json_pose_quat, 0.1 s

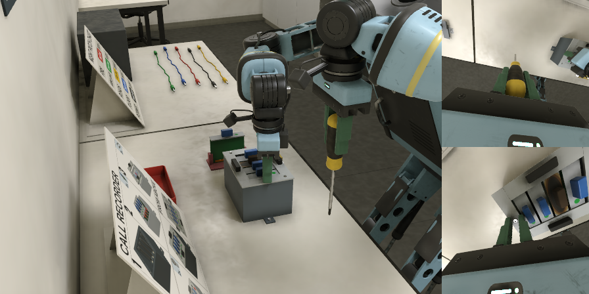R 477 83 117, 0 0 -100, -30 -95 0, 15. L 435 313 312, -1 0 -100, 1 -100 0, 29. Base. Camera 794 965 702, -20 -85 -48, -97 25 -4
{"right": {"position": [0.477, 0.083, 0.117], "rotation": [0.002, 0.988, -0.152, 0.000], "gripper": 0.015}, "left": {"position": [0.435, 0.313, 0.312], "rotation": [0.000, 1.000, 0.005, -0.003], "gripper": 0.029}, "base": [0.000, 0.000, 0.000]}

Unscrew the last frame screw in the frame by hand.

{"right": {"rotation": [0.002, 0.960, -0.280, 0.000]}, "left": {"position": [0.435, 0.313, 0.313], "gripper": 0.000}}
